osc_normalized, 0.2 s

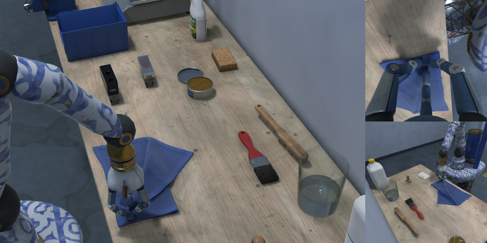R 358 42 44, 0 0 -100, -72 69 0, 19, tips 0 -18 146, 15 8 146, -15 9 145. Camera 227 -908 1074, 22 75 -63, 95 -31 -4

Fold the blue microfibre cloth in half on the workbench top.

[0.060, 0.053, 0.172, 0.001, -0.001, 0.137, 0.51, 0.000, 0.004, -0.001, -0.003, 0.002, 0.003, -0.001, -0.003, 0.003]
